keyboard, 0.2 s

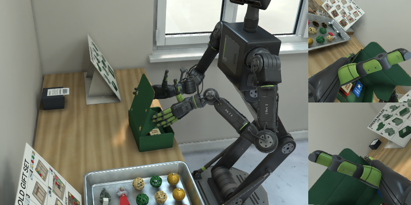R 0 804 1416, -53 7 -84, -84 5 54, 96, tips 122 2 32, 26 141 99, 8 144 111, -18 144 98, -41 126 81. L 59 807 1348, -73 31 61, 56 -24 79, 96, tips 122 -1 32, 26 -142 99, 7 -145 110, -18 -145 97, -38 -123 85. Base. Camera 1791, 1 51 86, 100 -2 0

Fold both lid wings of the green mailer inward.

R> d5 f2 w2 little -2 0 -1 L> d3 f3 w1 x1
